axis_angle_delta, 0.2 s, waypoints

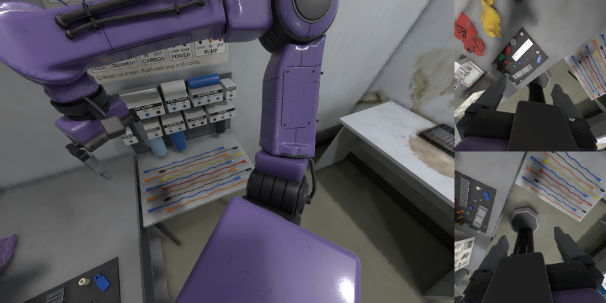R 395 -160 491, 0 0 -100, 0 -100 0, 94. L 551 212 514, 0 0 -100, 0 -100 0, 94. Base. Head -62 50. Camera 90 -67 776, 30 -57 -77, -88 -47 0

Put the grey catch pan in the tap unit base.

right position: -0.3 -0.1 0.1; rotation: 0.40 -0.91 -0.14 0.3
left position: -0.3 -0.2 0.2; rotation: 0.55 -0.84 -0.03 0.2
base: 0.0 0.0 -0.1
head: 0.1 0.0
